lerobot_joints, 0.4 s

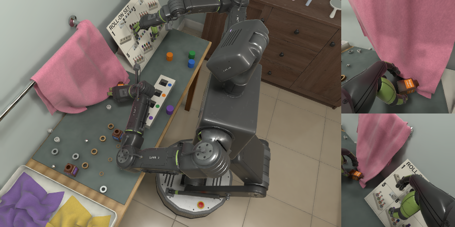R joints 88 92 -80 126 -107 54 -149, 433 -353 998, 17 3 -99, 97 17 17, 60, tips 15 9 124, 24 84 125, 7 85 125, -10 40 66, -21 39 60. L joints 56 6 -80 98 9 -86 124, 490 -122 851, 27 -52 -81, -89 -46 0, 60, tips 15 -9 124, 24 -84 126, 6 -85 125, -10 -40 66, -21 -39 60. Torso joints 381. Base. Camera 141 491 1836, 7 -49 -87, -97 -25 6
{"right_j1.pos": 87.9, "right_j2.pos": 92.0, "right_j3.pos": -80.5, "right_j4.pos": 126.1, "right_j5.pos": -107.3, "right_j6.pos": 53.8, "right_j7.pos": -149.4, "right_grip.pos": 63, "right_thumb_x.pos": 15.3, "right_thumb_y.pos": 9.2, "right_thumb_z.pos": 124.2, "right_index_x.pos": 24.1, "right_index_y.pos": 84.3, "right_index_z.pos": 125.1, "right_middle_x.pos": 6.7, "right_middle_y.pos": 84.7, "right_middle_z.pos": 125.2, "right_ring_x.pos": -9.8, "right_ring_y.pos": 40.2, "right_ring_z.pos": 66.2, "right_little_x.pos": -20.9, "right_little_y.pos": 38.7, "right_little_z.pos": 59.7, "left_j1.pos": 55.7, "left_j2.pos": 6.0, "left_j3.pos": -80.1, "left_j4.pos": 98.5, "left_j5.pos": 8.7, "left_j6.pos": -85.9, "left_j7.pos": 124.1, "left_grip.pos": 63, "left_thumb_x.pos": 15.1, "left_thumb_y.pos": -8.9, "left_thumb_z.pos": 124.4, "left_index_x.pos": 23.6, "left_index_y.pos": -84.0, "left_index_z.pos": 125.5, "left_middle_x.pos": 6.5, "left_middle_y.pos": -84.7, "left_middle_z.pos": 125.2, "left_ring_x.pos": -9.7, "left_ring_y.pos": -40.3, "left_ring_z.pos": 66.1, "left_little_x.pos": -21.4, "left_little_y.pos": -39.0, "left_little_z.pos": 59.7, "t1.pos": 381.4, "forward.pos": 0.0, "left.pos": 0.0, "turn_left.pos": 0.0}

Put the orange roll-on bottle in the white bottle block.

{"right_j1.pos": 87.9, "right_j2.pos": 92.0, "right_j3.pos": -80.4, "right_j4.pos": 126.1, "right_j5.pos": -107.3, "right_j6.pos": 53.8, "right_j7.pos": -149.4, "right_grip.pos": 63, "right_thumb_x.pos": 15.3, "right_thumb_y.pos": 9.3, "right_thumb_z.pos": 124.2, "right_index_x.pos": 23.9, "right_index_y.pos": 84.9, "right_index_z.pos": 125.0, "right_middle_x.pos": 6.7, "right_middle_y.pos": 85.0, "right_middle_z.pos": 124.9, "right_ring_x.pos": -9.9, "right_ring_y.pos": 40.3, "right_ring_z.pos": 65.5, "right_little_x.pos": -20.6, "right_little_y.pos": 38.6, "right_little_z.pos": 59.8, "left_j1.pos": 55.1, "left_j2.pos": 5.3, "left_j3.pos": -80.6, "left_j4.pos": 96.5, "left_j5.pos": 8.1, "left_j6.pos": -84.0, "left_j7.pos": 123.9, "left_grip.pos": 63, "left_thumb_x.pos": 15.2, "left_thumb_y.pos": -8.8, "left_thumb_z.pos": 124.4, "left_index_x.pos": 23.6, "left_index_y.pos": -84.1, "left_index_z.pos": 125.5, "left_middle_x.pos": 6.8, "left_middle_y.pos": -84.9, "left_middle_z.pos": 125.2, "left_ring_x.pos": -9.8, "left_ring_y.pos": -40.4, "left_ring_z.pos": 66.0, "left_little_x.pos": -20.9, "left_little_y.pos": -38.9, "left_little_z.pos": 59.0, "t1.pos": 381.4, "forward.pos": 0.0, "left.pos": 0.0, "turn_left.pos": 0.0}
